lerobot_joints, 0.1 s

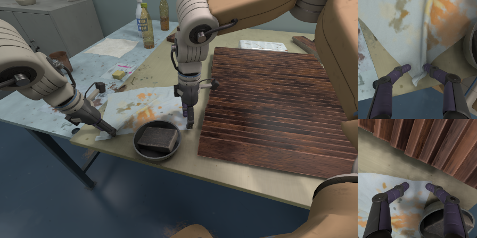R joints 130 25 -125 100 -65 26 1, 429 -242 797, 0 0 -100, -94 34 0, 36, tips 0 -26 146, 0 26 147. L joints 118 -5 -117 68 -53 26 -158, 506 1 796, 15 -25 -96, -85 -53 0, 27, tips 0 22 146, 0 -22 147. Torso joints 310. Camera 119 -40 1179, 61 -34 -72, -48 -88 0
{"right_j1.pos": 129.5, "right_j2.pos": 25.0, "right_j3.pos": -125.2, "right_j4.pos": 100.1, "right_j5.pos": -65.3, "right_j6.pos": 26.2, "right_j7.pos": 1.4, "right_grip.pos": 28, "right_thumb_x.pos": 0.0, "right_thumb_y.pos": -26.3, "right_thumb_z.pos": 146.0, "right_index_x.pos": 0.0, "right_index_y.pos": 25.9, "right_index_z.pos": 146.6, "left_j1.pos": 118.3, "left_j2.pos": -4.5, "left_j3.pos": -116.8, "left_j4.pos": 67.6, "left_j5.pos": -53.4, "left_j6.pos": 25.7, "left_j7.pos": -157.5, "left_grip.pos": 22, "left_thumb_x.pos": 0.0, "left_thumb_y.pos": 22.2, "left_thumb_z.pos": 145.6, "left_index_x.pos": 0.0, "left_index_y.pos": -21.7, "left_index_z.pos": 146.6, "t1.pos": 309.9}

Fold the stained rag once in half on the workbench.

{"right_j1.pos": 129.1, "right_j2.pos": 25.0, "right_j3.pos": -125.3, "right_j4.pos": 99.9, "right_j5.pos": -65.1, "right_j6.pos": 25.9, "right_j7.pos": 1.3, "right_grip.pos": 28, "right_thumb_x.pos": 0.0, "right_thumb_y.pos": -26.1, "right_thumb_z.pos": 146.0, "right_index_x.pos": 0.0, "right_index_y.pos": 25.6, "right_index_z.pos": 146.5, "left_j1.pos": 118.0, "left_j2.pos": -4.3, "left_j3.pos": -116.8, "left_j4.pos": 68.0, "left_j5.pos": -53.1, "left_j6.pos": 25.2, "left_j7.pos": -157.5, "left_grip.pos": 23, "left_thumb_x.pos": 0.0, "left_thumb_y.pos": 22.3, "left_thumb_z.pos": 145.7, "left_index_x.pos": 0.0, "left_index_y.pos": -22.2, "left_index_z.pos": 146.9, "t1.pos": 309.7}
